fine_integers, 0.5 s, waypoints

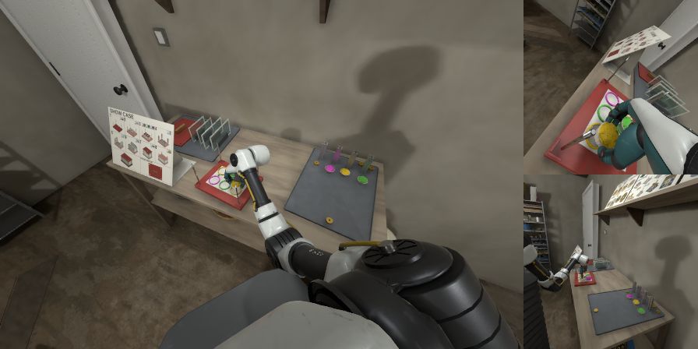R 558 -159 84, -1 0 -100, 82 57 0, 42, tips 16 17 124, 24 74 125, 6 75 125, -10 42 59, -22 40 54. Base. Camera 67 -38 691, 60 -30 -74, -45 -89 0
55805,-15896,8387,-14555,-27776,4,4248,1593,1743,12416,2387,7449,12519,647,7532,12520,-1010,4157,5918,-2155,4040,5352,0,0,0

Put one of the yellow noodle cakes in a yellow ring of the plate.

56044,-15451,7569,-13250,-28431,-145,2768,1631,2347,12334,2352,7248,12471,641,7206,12470,-1024,4185,5915,-2099,4021,5402,-1,-25,3
